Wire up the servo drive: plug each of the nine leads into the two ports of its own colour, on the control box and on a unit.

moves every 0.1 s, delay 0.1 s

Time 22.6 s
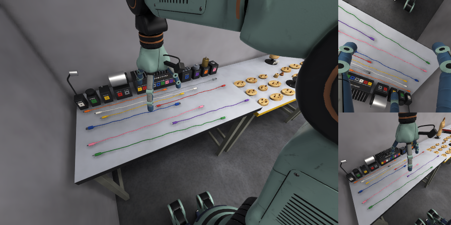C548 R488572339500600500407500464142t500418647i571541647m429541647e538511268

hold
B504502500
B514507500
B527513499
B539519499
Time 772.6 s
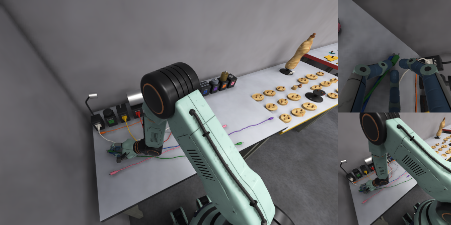C549 R431660327413548513489457589015t500486647i516509646m488507647e501545307

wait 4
R499502500
R499505500
R499506500
R499505500
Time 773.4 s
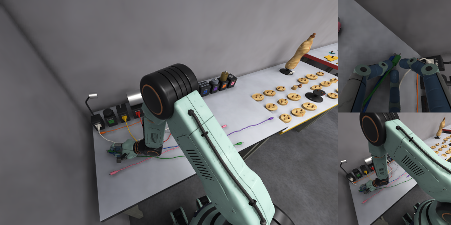C549 R431661327413548513489457589015t500487647i516509646m488507647e501546307

R498505500
R498505500
hold
R500502500
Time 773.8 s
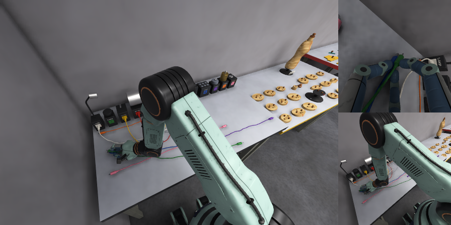C549 R430663327413548513489457590015t500487647i516509646m488507647e500548308

hold
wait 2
R501499500
R501498500
hold
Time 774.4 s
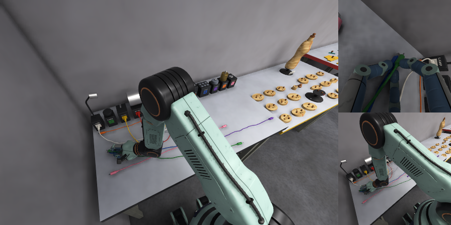C549 R430663327413548513489457589015t500487647i516509646m488507647e500548308

R500499499
R500499499
hold
hold
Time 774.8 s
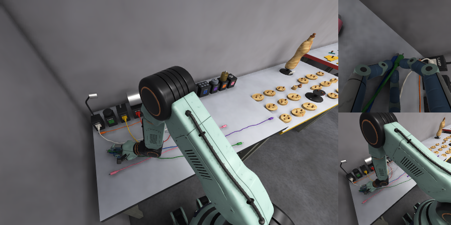C549 R430663326413548513489457589015t500487647i516509646m488507647e500548308

Rt500505499i492495500m505497500
Ri491495500
Rm504498500
Rt500502500
Ri493496499m503499499
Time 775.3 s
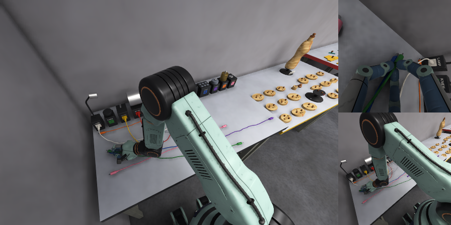C549 R430663326413548513489457589006t500490647i511506647m491505647e500547308

Ri490495498m505498498
Rt500503499i487493495m506497497
Rt500502500i485492493
Rt500502499i484491490m508497496
